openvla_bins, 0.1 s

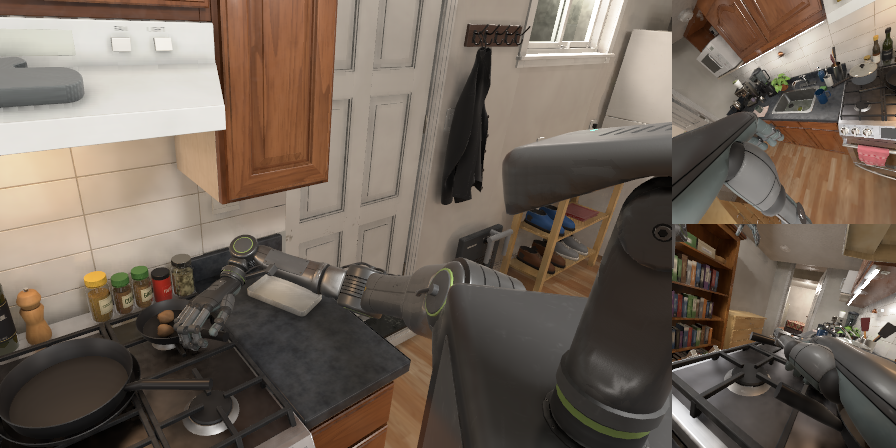R -272 280 1014, 1 99 -11, -55 -9 -83, 0, tips 76 114 94, 27 96 125, 5 100 132, -15 94 126, -38 82 109. L -246 202 -38, -6 90 44, 99 11 -9, 114, tips 18 13 147, 25 -124 148, 5 -124 149, -15 -125 145, -33 -123 122. Camera 1700, 6 -90 -44

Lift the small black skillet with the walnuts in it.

130 134 132 128 128 128 0 128 128 128 128 128 128 128 128 128 128 128 128 128 128 128 128 128 128 128 128 128 255 128 128 128 128 128 128 128 128 128 128 128 128 128 128 128
